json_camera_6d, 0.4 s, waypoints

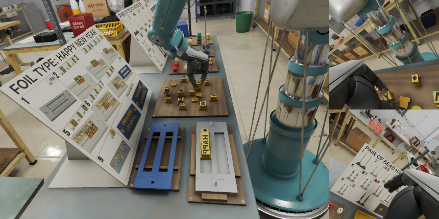R 85 -501 813, 13 82 56, -92 -12 38, 96, tips 15 -12 123, 21 106 124, 4 106 125. L 115 -92 695, 13 81 57, -83 40 -39, 6, tips 15 -32 124, 15 -61 126, 7 -45 65. Base. Camera 379, -13 -82 -56
{"right": {"position": [0.085, -0.501, 0.813], "rotation": [-0.380, 0.564, -0.733, -0.916, -0.121, 0.382], "gripper": 0.096, "thumb": [0.015, -0.012, 0.123], "index": [0.021, 0.106, 0.124], "middle": [0.004, 0.106, 0.125]}, "left": {"position": [0.115, -0.092, 0.695], "rotation": [0.540, 0.420, -0.729, -0.832, 0.400, -0.385], "gripper": 0.006, "thumb": [0.015, -0.032, 0.124], "index": [0.015, -0.061, 0.126], "middle": [0.007, -0.045, 0.065]}, "base": [0.000, 0.000, 0.000]}

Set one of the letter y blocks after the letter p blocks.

{"right": {"position": [0.085, -0.501, 0.813], "rotation": [-0.380, 0.564, -0.733, -0.916, -0.122, 0.382], "gripper": 0.096, "thumb": [0.015, -0.012, 0.123], "index": [0.021, 0.106, 0.124], "middle": [0.004, 0.106, 0.125]}, "left": {"position": [0.116, -0.083, 0.683], "rotation": [0.631, 0.372, -0.680, -0.765, 0.445, -0.466], "gripper": 0.000, "thumb": [0.015, -0.038, 0.123], "index": [0.016, -0.054, 0.123], "middle": [0.007, -0.045, 0.065]}, "base": [0.000, 0.000, 0.000]}
